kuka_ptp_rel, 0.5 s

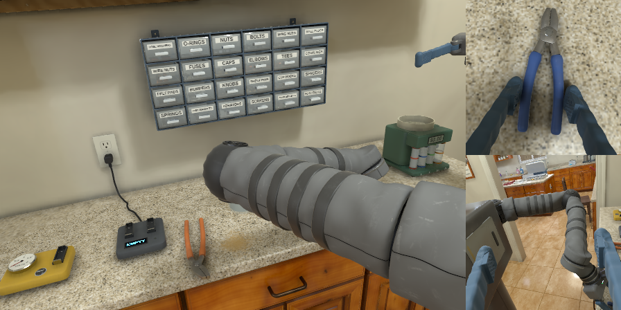R joints 43 40 15 115 -82 115 -55, 344 -228 433, -12 98 -14, 99 12 -3, 124. L joints 88 15 -106 112 -157 84 56, 514 -62 23, 51 -20 -84, -45 -89 -6, 53. Camera 12 525 533, 80 -45 -39, -52 -85 -8

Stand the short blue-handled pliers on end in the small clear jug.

L: PTP_REL {A1 7.77, A2 -3.95, A3 -4.14, A4 -4.76, A5 9.96, A6 0.70, A7 -19.69}
L: GRIP(44.0)
